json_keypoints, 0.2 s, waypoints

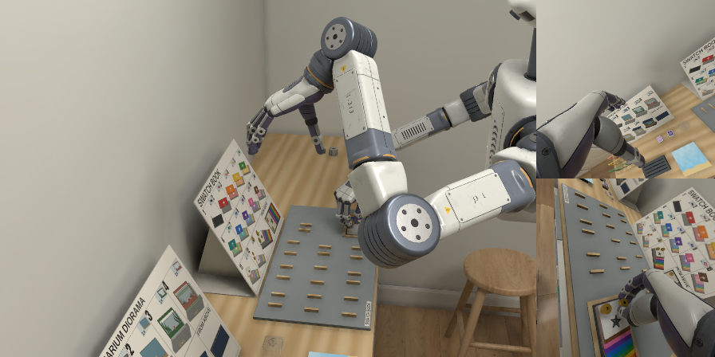R 439 -402 50, -1 -1 -100, 68 73 -1, 9, tips 15 36 124, 24 60 125, 6 60 125, -10 41 58, -21 40 52. L 518 248 549, 0 0 -100, -100 0 0, 96, tips 15 12 123, 21 -106 124, 4 -106 125, -13 -107 122, -28 -104 102. Base. Camera 329 1364 1015, 18 -89 -42, -98 -19 -2
{"right": {"points": [439.9, -400.9, 170.1, 429.1, -412.5, 50.3, 448.8, -391.3, 50.0], "thumb": [14.9, 35.7, 123.9], "index": [23.7, 59.5, 125.0], "middle": [5.7, 59.7, 125.0], "ring": [-9.5, 41.0, 57.7], "little": [-21.4, 40.4, 52.3]}, "left": {"points": [517.7, 248.0, 668.6, 459.9, 247.8, 548.6, 575.9, 247.9, 548.7], "thumb": [15.0, 12.0, 123.1], "index": [21.1, -105.6, 124.2], "middle": [4.0, -106.2, 125.3], "ring": [-12.6, -106.9, 121.5], "little": [-28.2, -104.4, 102.2]}, "base": [0.0, 0.0, 0.000]}

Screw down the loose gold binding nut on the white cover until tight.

{"right": {"points": [439.6, -399.1, 169.1, 430.8, -404.8, 49.2, 448.0, -394.4, 49.1], "thumb": [16.9, 45.1, 121.2], "index": [22.9, 55.1, 123.7], "middle": [5.6, 55.3, 123.0], "ring": [-10.5, 42.0, 56.7], "little": [-21.4, 41.4, 51.3]}, "left": {"points": [518.6, 247.5, 668.5, 460.7, 247.4, 548.4, 576.7, 247.5, 548.5]}, "base": [-0.1, 0.0, 0.000]}
